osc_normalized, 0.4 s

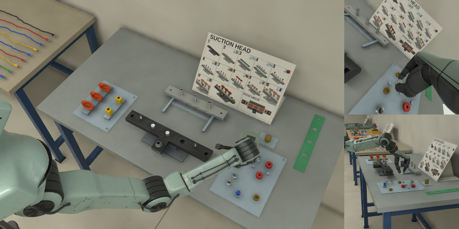R 774 -35 98, 0 0 -100, 84 54 0, 4, tips 19 38 148, 21 70 150, 8 53 78, -13 49 71. Base. Camera 187 -472 1326, 30 50 -81, 83 -55 -4

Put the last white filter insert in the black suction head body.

[-0.302, 0.376, 0.243, 0.007, -0.003, -0.081, 1.00, 0.000, 0.000, 0.000, 0.000, 0.000, 0.000, 0.000, 0.004, -0.009, 0.000, 0.011, -0.017, 0.000, 0.000, 0.000]
